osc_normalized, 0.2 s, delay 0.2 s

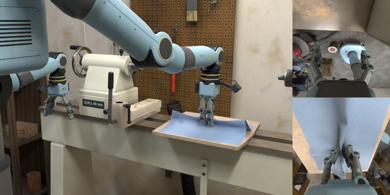R 616 -347 949, 0 1 -100, -100 0 0, 3. L 502 241 909, 0 0 -100, 0 -100 0, 104. Camera -486 -761 1297, 84 50 -22, 51 -86 0

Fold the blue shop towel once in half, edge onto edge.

[-0.006, 0.002, 0.164, 0.000, 0.000, 0.000, 1.00, 0.000, 0.000, 0.000, 0.000, 0.000, 0.000, -1.00]
